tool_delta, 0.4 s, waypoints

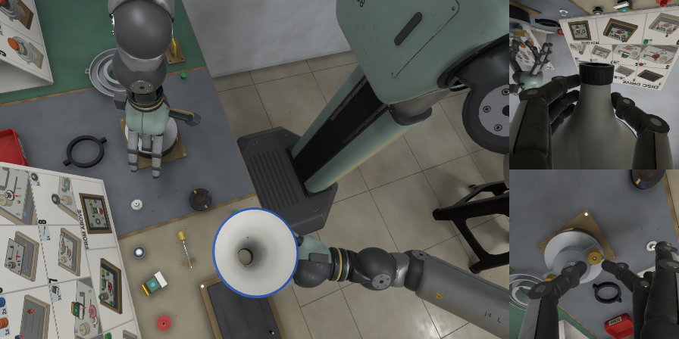R -86 658 309, 0 100 0, -12 0 -99, 19, tips 0 -19 145, 23 85 142, 0 18 146, -23 78 145. L 110 592 57, -99 12 10, -10 -3 -99, 37, tips 0 29 145, 23 -24 146, 0 -26 146, -23 -32 146. Base. Camera 766, 19 92 35, 98 -20 0

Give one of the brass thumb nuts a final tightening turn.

R492484496500500404509t500495500i500516488m500505500r500520487 L500500500501500500485t500490498i500505499m500506499r500506499 B500500500
